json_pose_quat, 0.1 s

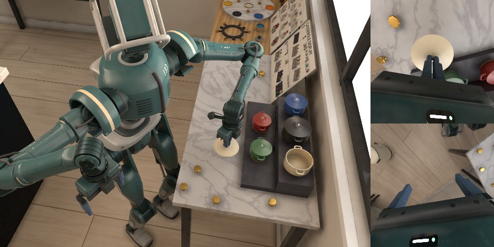R 275 -381 379, 0 0 -100, 0 100 0, 110. L 346 183 119, 0 0 -100, 4 100 0, 5. Base. Camera 737 -598 1216, -41 52 -75, 78 63 1
{"right": {"position": [0.275, -0.381, 0.379], "rotation": [0.000, 0.000, 1.000, 0.001], "gripper": 0.110}, "left": {"position": [0.346, 0.183, 0.119], "rotation": [0.002, -0.018, -1.000, 0.000], "gripper": 0.005}, "base": [0.000, 0.000, 0.000]}

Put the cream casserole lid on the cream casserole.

{"right": {"position": [0.275, -0.381, 0.380], "rotation": [0.000, 0.000, 1.000, 0.000]}, "left": {"position": [0.370, 0.182, 0.136], "rotation": [-0.002, 0.008, -1.000, 0.000], "gripper": 0.000}}
